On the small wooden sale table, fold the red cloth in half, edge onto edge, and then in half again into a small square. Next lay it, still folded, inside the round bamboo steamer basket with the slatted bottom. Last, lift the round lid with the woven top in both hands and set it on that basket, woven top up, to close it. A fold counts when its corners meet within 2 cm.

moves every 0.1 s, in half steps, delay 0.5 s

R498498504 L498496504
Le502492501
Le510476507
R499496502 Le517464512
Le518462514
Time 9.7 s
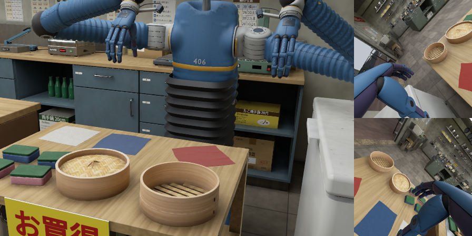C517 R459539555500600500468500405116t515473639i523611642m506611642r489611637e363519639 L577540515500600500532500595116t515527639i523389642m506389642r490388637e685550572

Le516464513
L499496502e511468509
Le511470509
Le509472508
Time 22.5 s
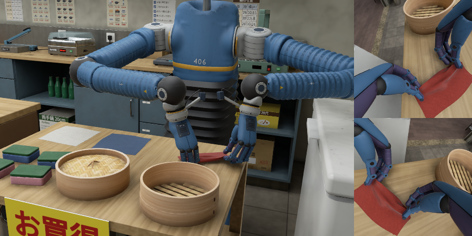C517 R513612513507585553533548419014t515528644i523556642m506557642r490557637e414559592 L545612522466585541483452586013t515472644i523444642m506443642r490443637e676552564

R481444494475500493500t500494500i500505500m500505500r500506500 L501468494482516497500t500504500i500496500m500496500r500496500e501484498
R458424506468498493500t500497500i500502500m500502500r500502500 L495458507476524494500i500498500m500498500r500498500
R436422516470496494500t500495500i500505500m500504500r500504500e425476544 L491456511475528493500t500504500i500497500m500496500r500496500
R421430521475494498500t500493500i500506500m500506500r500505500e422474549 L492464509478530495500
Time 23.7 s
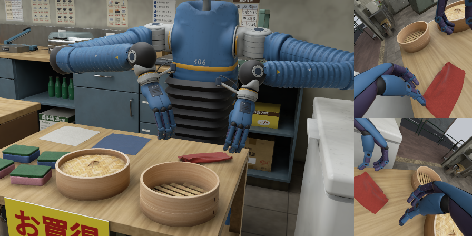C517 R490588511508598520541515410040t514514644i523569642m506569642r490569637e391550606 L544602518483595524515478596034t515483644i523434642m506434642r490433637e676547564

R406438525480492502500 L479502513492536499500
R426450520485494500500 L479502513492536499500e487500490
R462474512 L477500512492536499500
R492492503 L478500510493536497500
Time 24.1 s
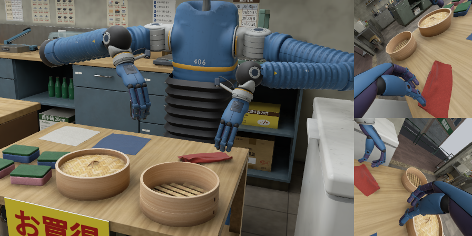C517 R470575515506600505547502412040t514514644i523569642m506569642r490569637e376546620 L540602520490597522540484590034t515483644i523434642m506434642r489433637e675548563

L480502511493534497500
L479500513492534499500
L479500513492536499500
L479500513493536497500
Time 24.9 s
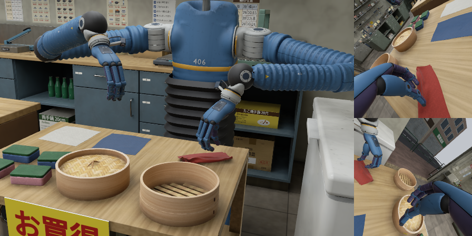C517 R453564518505600493551491415040t514514644i523569642m506569642r490569637e365544635 L532604524503599512580490560034t515483644i523434642m506434642r489433637e670548559

L492498508496514498500
hold
hold
hold
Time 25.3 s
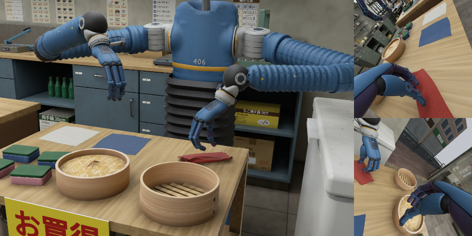C517 R453564518505600493551491415040t514514644i523569642m506569642r490569637e365544635 L527605526508600504594491534034t515483644i523434642m506434642r489433637e665548556

L507516490500500504500
L511534479499500506500
L512536483
R502496501 L505528493498500504500
L501520498
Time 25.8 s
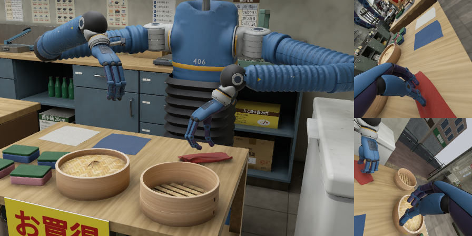C517 R453564518505600493551491415040t514514644i523569642m506569642r490569637e365544635 L526605526509600502596491528034t515483644i523434642m506434642r489433637e665548555

L499518502
hold
L499502502t500498500i500502500m500502500r500502500
R499498502 L497500501500500496500i500501500m500501500r500505500
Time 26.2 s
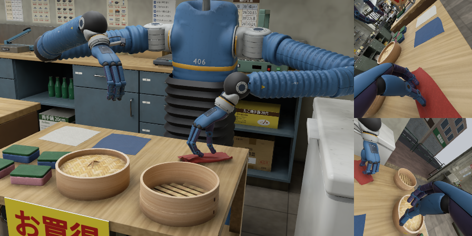C517 R453564518505600493551491415040t514514644i523569642m506569642r490569637e365544635 L528611523506600502596494528034t515483644i523434642m506434642r489433637e666551557

L494500499501500494500t501493501i500503500m500501500r500506500
L492500499502500494500t501489501i499505499m500502499r500505500
L494500499502500494500t501489500i499504499m500503499r500503500
L493500501t500490500i500503499r500502500
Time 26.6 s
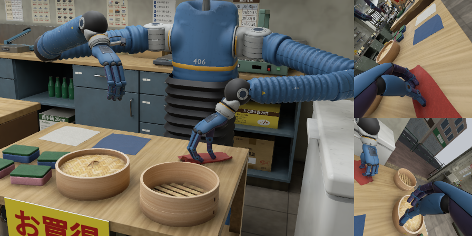C517 R453564518505600493551491415040t514514644i523569642m506569642r490569637e365544635 L528615523505600501596495528034t514484644i523435642m506434642r489433637e667553558

L493500501500500496500t500492500i500503500m500503500r500503500
L493500501501500494500t500492500i500504500m500504500r500504500
L491500501503500493500i500504500m500504500r500504500
L492500499502500494500t501493500i500504500m500504500r500504500
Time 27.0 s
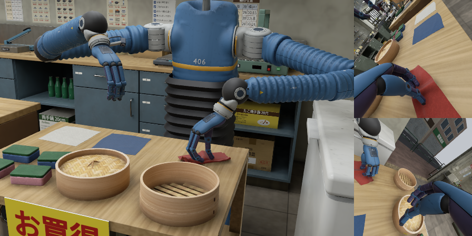C517 R453564518505600493551491415040t514514644i523569642m506569642r490569637e365544635 L527615522507600502596492528027t515479645i523439641m506436641r490439637e665553556

L494500499501500494500t501493500i500504500m500503500r500503500
L494500499501500494500t501492499m500503500r500503500
L494500499501500494500i500503499m500503500r500503500
L496500500t500493499i500503499m500503500r500503500
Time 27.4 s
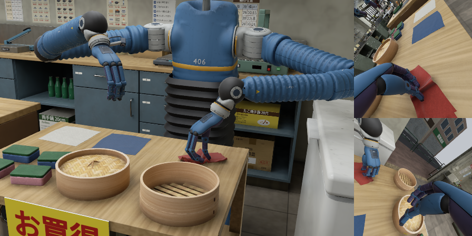C517 R453564518505600493551491415040t514514644i523569642m506569642r490569637e365544635 L526615522511599503595488528015t515472645i522443641m506440641r490443637e662552554

L497500501502500496500t500492499i500504499m500504500r500504500
Li499505500r500504500
Lt501492500m500504500
Lt501491500i499505499r500503500
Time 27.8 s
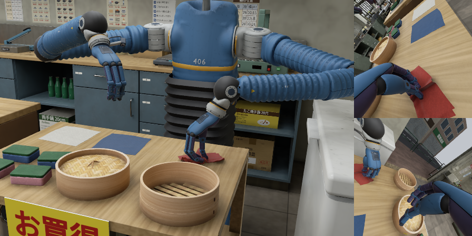C517 R453564518505600493551491415040t514514644i523569642m506569642r490569637e365544635 L525615522516599504595484528005t515467644i522448641m506445641r490447637e658552552

Lm500504499
Lt501490499
hold
L501500503
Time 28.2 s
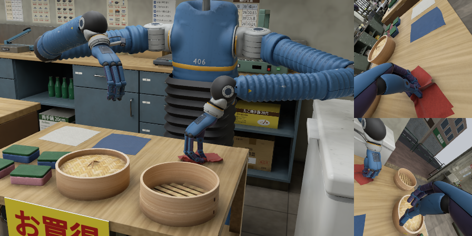C517 R453564518505600493551491415040t514514644i523569642m506569642r490569637e365544635 L524615522518598505594481527001t515465644i523450641m506448641r490452638e656552551

L505488504500500496500e492490494
L513466506503500488500e487476490
L521448507505498483500i499505498e488464488
L524442510506498481500
L528444512507500479500
L532446512506502476500
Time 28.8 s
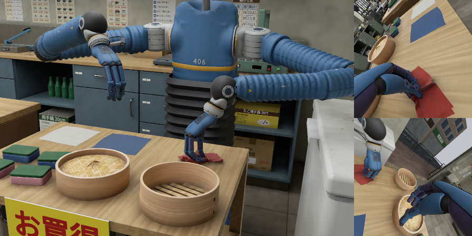C517 R453564518505600493551491415040t514514644i523569642m506569642r490569637e365544635 L524615522518598505594481527001t515466644i522450641m506450641r490455638e656552551

L538450512507500475500
L544452515507500475500
L536462511506500481500
L519480506
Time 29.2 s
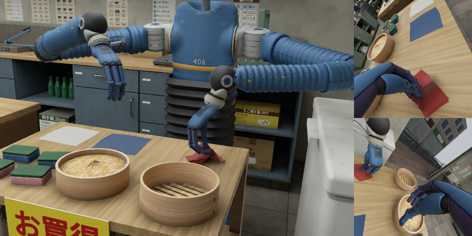C517 R453564518505600493551491415040t514514644i523569642m506569642r490569637e365544635 L528607523528596508591470528000t515465644i523450642m506450642r490455638e655545549

L506492502502500496500
hold
hold
hold
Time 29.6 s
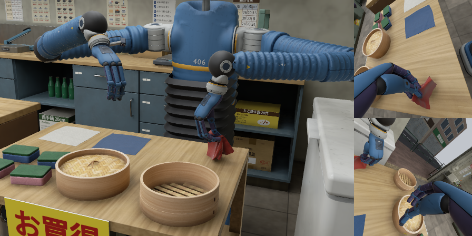C517 R453564518505600493551491415040t514514644i523569642m506569642r490569637e365544635 L537596526544589513585454525000t515465644i522450642m506450642r490455638e654538548

hold
hold
hold
hold
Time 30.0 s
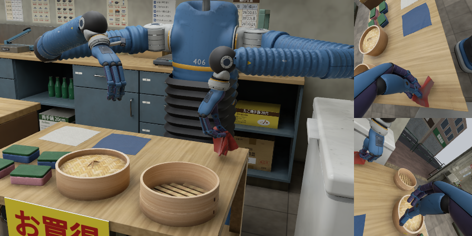C517 R453564518505600493551491415040t514514644i523569642m506569642r490569637e365544635 L540594526548587514583450524000t515465644i522450642m506450642r490455638e654537548

hold
hold
hold
hold
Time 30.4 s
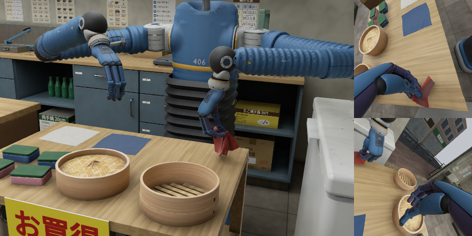C517 R453564518505600493551491415040t514514644i523569642m506569642r490569637e365544635 L540594526548587514583450524000t515465644i522450642m506450642r490455638e654537548

L493516501501500498500
L484534497501500494500
L473538493
L465528491e456510481
L458522491501500498500
L456518490500500500500
L455520489
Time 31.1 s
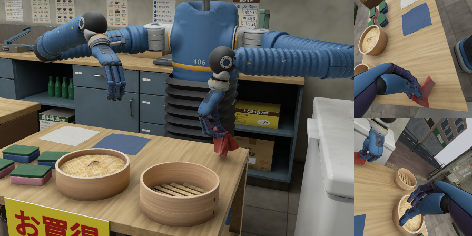C517 R453564518505600493551491415040t514514644i523569642m506569642r490569637e365544635 L539596526549586514583449524000t515465644i523450642m506450642r490455638e651538547

L455518487
L455516489499500502500
L456516490498500504500
L456514490
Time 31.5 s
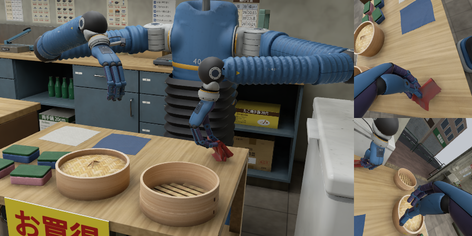C517 R453564518505600493551491415040t514514644i523569642m506569642r490569637e365544635 L532602524551585515581447524000t515465644i522450642m506450642r490455638e645539544

L459514489498500504500e457510488
L459514489
L461512490498500504500
L474508495
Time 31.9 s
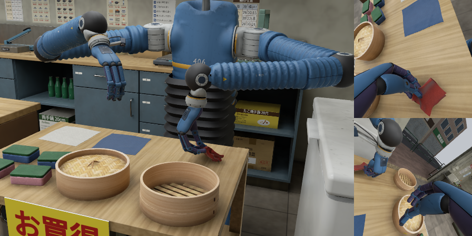C517 R453564518505600493551491415040t514514644i523569642m506569642r490569637e365544635 L521607521550585515582447524000t515465644i522450642m506450642r490455638e634543540

hold
R503496503499500502500
hold
hold
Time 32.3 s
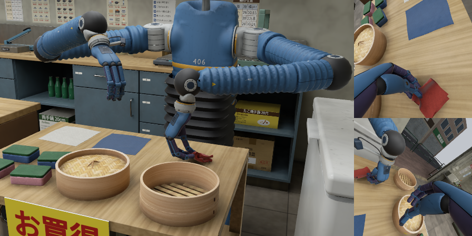C517 R453564518505600493551491415040t514514644i523569642m506569642r490569637e365544635 L512611518549586515582449524000t515465644i522450642m506450642r490455638e626545538

hold
hold
L504496500
R502496501
